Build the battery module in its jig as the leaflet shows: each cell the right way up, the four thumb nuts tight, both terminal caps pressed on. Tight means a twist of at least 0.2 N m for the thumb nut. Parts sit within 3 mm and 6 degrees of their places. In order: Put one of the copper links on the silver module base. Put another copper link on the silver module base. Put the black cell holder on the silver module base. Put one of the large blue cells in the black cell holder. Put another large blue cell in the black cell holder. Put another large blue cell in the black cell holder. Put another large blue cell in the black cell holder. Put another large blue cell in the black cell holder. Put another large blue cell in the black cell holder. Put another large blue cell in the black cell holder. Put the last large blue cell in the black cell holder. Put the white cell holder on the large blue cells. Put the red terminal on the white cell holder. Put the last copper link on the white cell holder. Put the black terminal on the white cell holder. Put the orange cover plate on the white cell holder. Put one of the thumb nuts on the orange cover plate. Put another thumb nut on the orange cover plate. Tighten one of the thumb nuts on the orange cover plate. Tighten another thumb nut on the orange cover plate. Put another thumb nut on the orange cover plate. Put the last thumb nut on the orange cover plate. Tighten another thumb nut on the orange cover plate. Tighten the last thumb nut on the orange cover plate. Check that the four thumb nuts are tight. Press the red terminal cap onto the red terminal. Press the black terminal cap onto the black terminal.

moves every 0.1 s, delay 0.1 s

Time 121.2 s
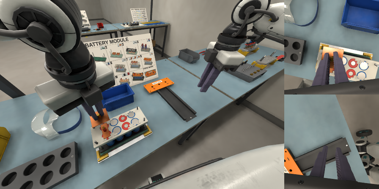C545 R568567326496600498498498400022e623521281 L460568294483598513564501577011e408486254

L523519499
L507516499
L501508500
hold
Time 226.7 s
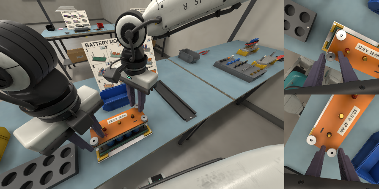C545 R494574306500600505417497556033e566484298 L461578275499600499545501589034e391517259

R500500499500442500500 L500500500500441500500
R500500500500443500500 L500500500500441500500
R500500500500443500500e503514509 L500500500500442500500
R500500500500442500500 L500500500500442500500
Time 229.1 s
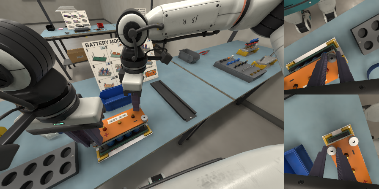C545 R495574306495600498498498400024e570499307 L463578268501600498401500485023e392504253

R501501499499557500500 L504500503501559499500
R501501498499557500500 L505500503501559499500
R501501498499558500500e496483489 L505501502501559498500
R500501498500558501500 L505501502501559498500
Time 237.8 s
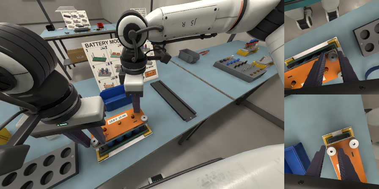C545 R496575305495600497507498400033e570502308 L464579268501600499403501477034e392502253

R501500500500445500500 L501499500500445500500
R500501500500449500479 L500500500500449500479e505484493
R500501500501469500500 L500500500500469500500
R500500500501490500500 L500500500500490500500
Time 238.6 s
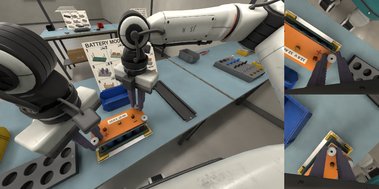C545 R496575306499600496588499453023e571508311 L468579270501600500469500405024e394495250

R500500500499523500500e499493497 L500500502500523500500
R500500500500543500500 L500500502500544500500
R500501499500552500500 L500500503500553499500
R500501499500554500500 L501499503501555499500
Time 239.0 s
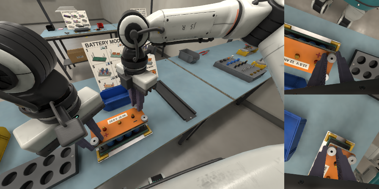C545 R496574306498600496568498426023e570505310 L467578269501600500439500421024e393498251

R500500499499554500500e499487494 L501500504501555499500e497512506
R500500499499554501500 L502500504501555499500
R500500499500555501500 L502500504502555499500
R500500499500555500500e498486493 L503499504502556499500
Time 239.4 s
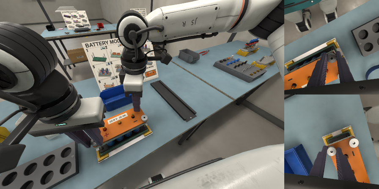C545 R496575306495600498502498400023e570500308 L464579268500600498402500481024e392504254

R500500499499554500500 L504499504501556498500
R500500499499554501500 L504499503501555498500
R500500499500554501500e497484491 L504499503501555498500e498512504
R500500499500554501500 L504500503501555498500e498511503
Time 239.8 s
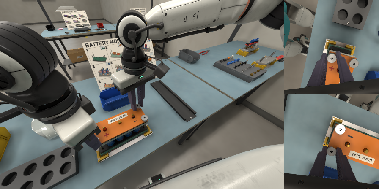C545 R495574306495600503420498439023e569495305 L460578270499600498426500568024e391510256

R500500499500554501500 L504500502500555498500e499513504
R499500499499554501500 L504500502500556498500e499514504
R499500498499554501500 L504500501500556498500e498513503
R500500498500554501500 L504500501500555498500
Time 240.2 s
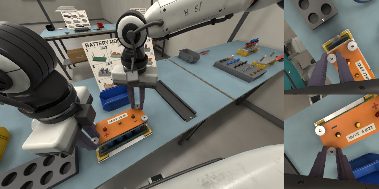C545 R495575306498600506402498518023e567488300 L459579273498600499501501600024e391515258

R500500498500554501500 L504500500499555498500
R500500498500555501500 L504500500499556499500
R499500498500555501500 L504500499499556499500
R499500498500551501514e488483483 L504500499499552499515e501509503
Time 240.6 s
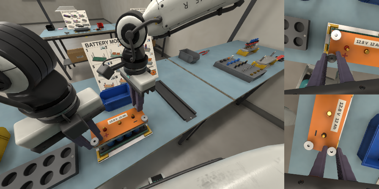C545 R495575307502600505438497579023e565481295 L461579276498600500567501574024e391521259

R499500498500534501510 L503500498499535499510
R499500499500515500500 L503500498500517499500
R499500499500505500500
hold
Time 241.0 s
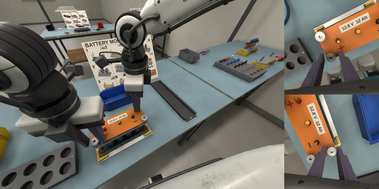C545 R495575307505600503497497600037e561476290 L464579276499600501598500520039e391523260

hold
hold
hold
hold
R500500500500475500500 L500500500500476500500
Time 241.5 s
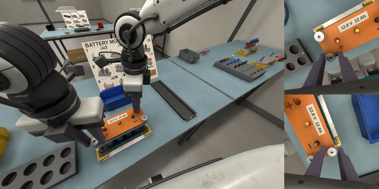C545 R495575307505600503498497600033e561476290 L464579276500600501598500519034e391523260

R501500500500450500500 L500500500499451500500
R501501500500442500500 L500500500499442500500
R500501500500442500500 L500499500500442500500e499485495
R499500500500442500500 L500499500500442500500
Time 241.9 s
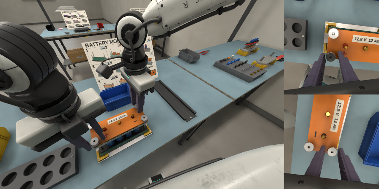C545 R494575306502600505433497574033e564481295 L462579275499600500563501578034e391521259

R500500500500442500500 L501499500500441500500
R500500500500442500500 L501500500500441500500
R499500500500442500500e504514509 L500500500500442500500
R499500500500442500500 L499500500500442500500e498485493
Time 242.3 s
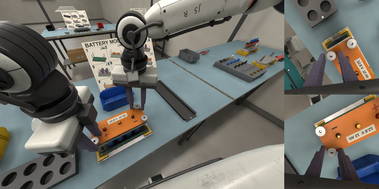C545 R494575305497600504400497495033e568489302 L460578272499600499479501598034e391515258

R500501500501442500500 L500500500500442500500
R500501500500442500500 L500500500500442500500
R500501501500441500500 L500499500500442500500
R499500501500441500500e503513506 L500499500500441500500e500485494
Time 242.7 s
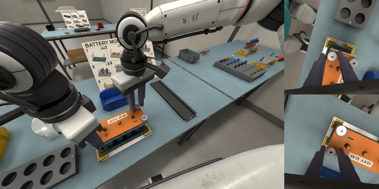C545 R495575305495600501441498419033e569496306 L462578269500600499411501545034e391509256

R500500500500442500500 L500500500500441500500
R500499500500442500500 L499500499500442500500
R500500500500442500500 L499500500500442500500e502484492
R500500500500442500500 L500499500500442500500
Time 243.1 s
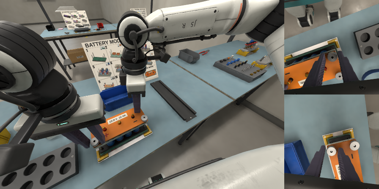C545 R496575305496600497526498404033e570502309 L465578268501600499409501459034e392503253

R501500500500446500479e500509503 L500499500500446500479
R500500500500466500500 L500500501500466500500
hold
hold
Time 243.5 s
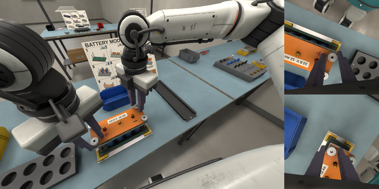C545 R496574306498600495578498438030e571506310 L467578270501600500452500413024e393497250

R500501500500500500500 L501499501
hold
R500501500500504500500 L501499501500504500500
R500501500500525500500 L501499501501525500500
R501501500500546500500 L501499501501547500500
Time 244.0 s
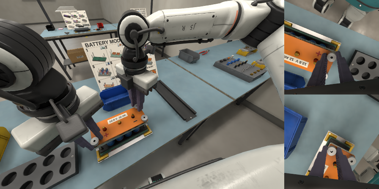C545 R496574306498600495577498436023e571506310 L467578270501600500450500413024e393497250

R500500500500555500500e499487495 L501499501500556499500e496513506
R500500500500558500500 L502499501500558499500
R500500500500558500500 L502499501500559499500
R500500500500557500500e498486493 L502499501500559499500
